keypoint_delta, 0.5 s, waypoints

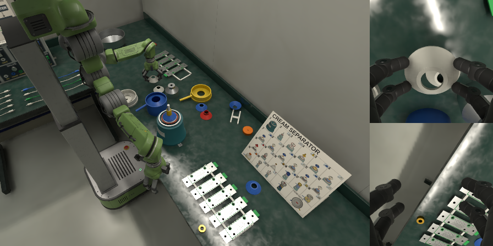R -135 932 463, 0 100 0, 42 0 91, 79, tips 19 -47 147, 18 48 147, -18 48 147, -18 -48 147. L -243 1064 1289, -1 100 0, 98 1 18, 55, tips 19 35 140, 18 -36 140, -18 -35 140, -18 37 140. Base. Camera 1919, -2 77 64, 100 2 0

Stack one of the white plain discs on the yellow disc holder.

R500500500501500504498500496t500500500i500500500m500500500r500500500 L587476446488500489516501508t500498500i500507499m500505499r500492498
